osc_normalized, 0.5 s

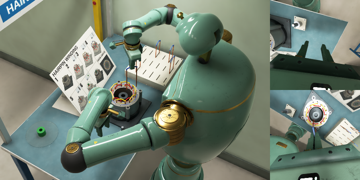R 364 -99 327, 0 -1 -100, 75 -66 1, 2. L 329 207 221, -1 0 -100, 0 100 0, 44. Base. Camera -148 823 1334, 31 -59 -74, -87 -49 2

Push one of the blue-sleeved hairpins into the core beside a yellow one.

[-0.018, 0.413, -0.144, -0.008, 0.004, -0.207, 0.99, 0.000, 0.000, 0.000, 0.000, 0.000, 0.000, 0.20, 0.000, 0.000, 0.000]
